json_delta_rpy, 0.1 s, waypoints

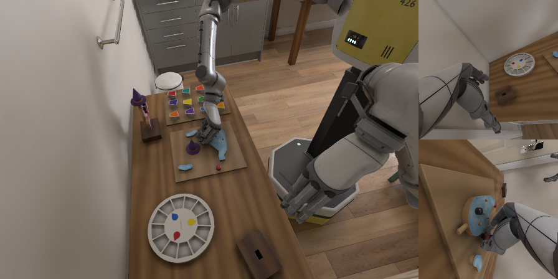R 662 -203 25, 71 -3 -71, 4 100 0, 10, tips 15 32 134, 16 69 136, 7 47 81, -11 43 71. L 631 238 277, 0 0 -100, -100 0 0, 104, tips 9 10 133, 25 -112 135, 6 -113 135, -11 -113 131. Camera 886 307 689, -29 -57 -77, -85 52 -7

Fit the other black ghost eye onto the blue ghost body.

{"right": {"position": {"x": 0.1, "y": -0.4, "z": -1.4}, "rotation": {"roll": 0.0, "pitch": 0.0, "yaw": -0.3}, "thumb": {"thumb_x": -0.2, "thumb_y": -0.1, "thumb_z": 0.0}, "index": {"index_x": -0.2, "index_y": 0.4, "index_z": 0.0}, "middle": {"middle_x": 0.0, "middle_y": -0.1, "middle_z": 0.0}, "ring": {"ring_x": 0.0, "ring_y": 0.0, "ring_z": -0.8}}, "left": {"position": {"x": 0.0, "y": 0.7, "z": -0.2}, "rotation": {"roll": 0.0, "pitch": -0.1, "yaw": 0.0}}}
